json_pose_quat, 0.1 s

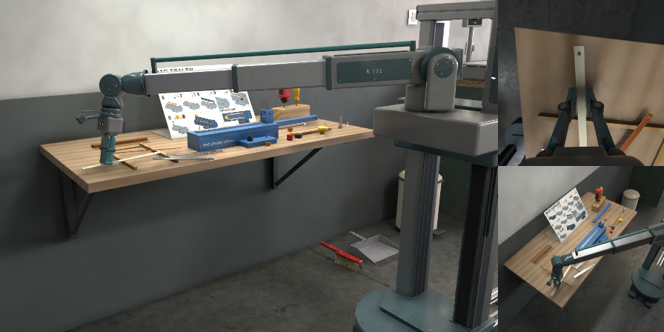R 869 -559 849, 20 3 -98, 15 -99 0, 15. Base. Camera 1324 870 1227, -55 -79 -27, -82 57 -1
{"arm": {"position": [0.869, -0.559, 0.849], "rotation": [0.008, -0.992, -0.074, -0.103], "gripper": 0.015}, "base": [0.000, 0.000, 0.000]}

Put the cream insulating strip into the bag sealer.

{"arm": {"position": [0.851, -0.561, 0.891], "rotation": [0.008, -0.992, -0.069, -0.104], "gripper": 0.007}}
